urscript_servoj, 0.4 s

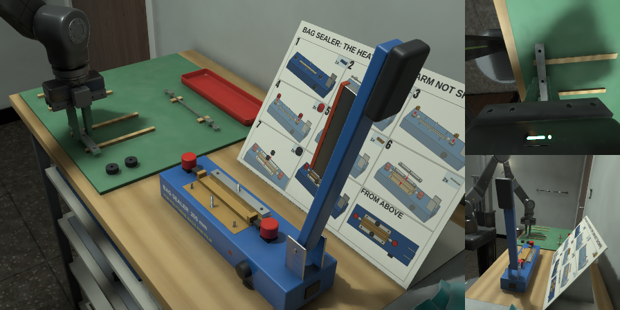R joints -120 41 99 0 39 117, -105 411 34, 0 0 -100, -6 100 0, 15. Torso joints 472. Base. Camera 816 198 571, -70 45 -55, 53 85 1
servoj([-2.1012, 0.7232, 1.7313, -0.0035, 0.6891, 2.0410])
rq_move(219)
set_torso([0.472])
set_base([0.000, 0.000, 0.0000])

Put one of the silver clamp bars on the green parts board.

servoj([-2.1033, 0.7221, 1.7326, -0.0038, 0.6895, 2.0429])
rq_move(194)
